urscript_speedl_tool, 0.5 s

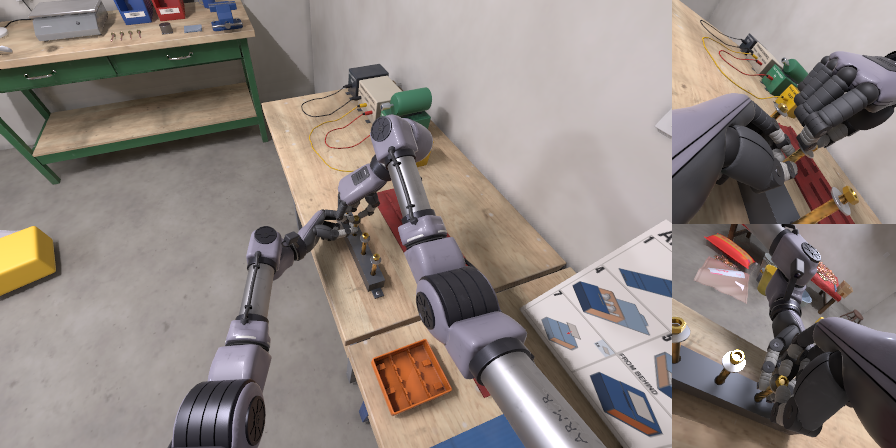R 46 558 458, 0 100 0, -98 0 -22, 3, tips 15 33 109, 22 58 109, 5 43 74, -11 40 66, -27 38 59. L 41 586 455, 99 16 2, 2 0 -100, 5, tips 15 -38 124, 21 -57 125, 5 -58 125, -12 -43 56, -28 -41 51. Base. Head -16 52. Camera 1457, 0 78 62, 100 0 0

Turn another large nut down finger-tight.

speedl(in_tool([0.000, -0.002, 0.002, 0.00, 0.00, 0.51]), a=5) # right
rq_move(255) # right
set_thumb([0.002, 0.020, -0.007]) # right
set_index([-0.003, -0.017, -0.009]) # right
set_middle([0.000, 0.000, -0.011]) # right
set_ring([0.000, -0.001, -0.011]) # right
set_little([0.001, -0.001, -0.008]) # right
speedl(in_tool([0.000, 0.000, 0.000, 0.00, 0.00, 0.00]), a=5) # left
rq_move(255) # left
set_thumb([0.000, 0.000, 0.000]) # left
set_index([0.000, 0.000, 0.000]) # left
set_middle([0.000, 0.000, 0.000]) # left
set_ring([0.000, 0.000, 0.000]) # left
set_little([0.000, 0.000, 0.000]) # left
set_base([0.000, 0.000, 0.000])
set_head([0.00, 0.00])
